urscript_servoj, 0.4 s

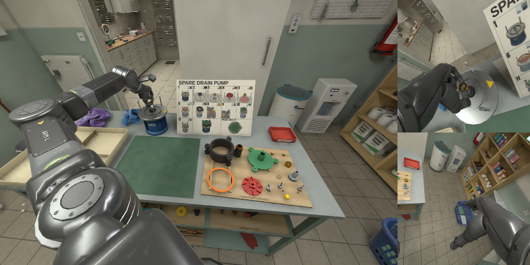R joints 6 125 29 106 116 -75 31, 375 -332 449, 0 0 -100, 100 0 0, 96, tips 15 -12 123, 21 106 124, 4 106 125, -13 107 122, -28 104 102. L joints 92 97 -88 74 79 -56 26, 365 738 166, 8 -7 -99, -71 -70 -1, 10, tips 17 -29 107, 18 -64 108, 6 -45 62, -10 -42 56, -22 -42 51. Torso joints 315. Base. Head 45 40. Camera 62 62 565, 52 54 -66, 71 -71 -2
servoj([0.0975, 2.1838, 0.5141, 1.8502, 2.0313, -1.3024, 0.5421]) # right
rq_move(0) # right
set_thumb([0.015, -0.012, 0.123]) # right
set_index([0.021, 0.106, 0.124]) # right
set_middle([0.004, 0.106, 0.125]) # right
set_ring([-0.013, 0.107, 0.122]) # right
set_little([-0.028, 0.104, 0.102]) # right
servoj([1.6001, 1.6995, -1.5321, 1.2969, 1.3817, -0.9698, 0.4616]) # left
rq_move(228) # left
set_thumb([0.017, -0.029, 0.107]) # left
set_index([0.018, -0.064, 0.108]) # left
set_middle([0.006, -0.045, 0.062]) # left
set_ring([-0.010, -0.042, 0.056]) # left
set_little([-0.022, -0.042, 0.051]) # left
set_torso([0.315])
set_base([0.000, 0.000, 0.0000])
set_head([0.7867, 0.6985])

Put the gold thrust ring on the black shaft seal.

servoj([1.5966, 1.7003, -1.5359, 1.2971, 1.3820, -0.9616, 0.4625]) # left
rq_move(255) # left
set_thumb([0.017, -0.034, 0.104]) # left
set_index([0.019, -0.056, 0.105]) # left
set_middle([0.006, -0.044, 0.063]) # left
set_ring([-0.011, -0.043, 0.055]) # left
set_little([-0.021, -0.041, 0.051]) # left
set_base([0.000, 0.000, -0.0001])
